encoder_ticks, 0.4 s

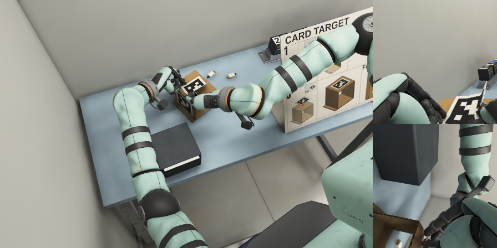R joints 102 48 -99 112 35 -59 58, 573 -28 108, 72 -21 -66, 35 93 9, 7, tips 12 28 105, 18 48 107, 4 49 105. L joints 67 12 -10 47 106 -74 -6, 647 -29 96, -21 -68 -70, -70 60 -38, 0, tips 18 -37 67, 15 -39 104, 5 -37 63. Torso joints 217. Base. Camera 150 275 872, 42 -26 -87, -56 -83 -2
3214,2592,919,3326,2447,1378,2704,7,12,28,105,18,48,107,4,49,105,2813,2185,1931,2585,3250,1202,1979,0,18,-37,67,15,-39,104,5,-37,63,217,0,0,2048

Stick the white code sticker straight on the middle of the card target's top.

3225,2616,933,3414,2482,1300,2736,15,14,24,105,18,52,105,4,53,105,2813,2184,1932,2580,3249,1203,1976,0,18,-37,67,14,-40,104,5,-37,62,217,0,0,2048
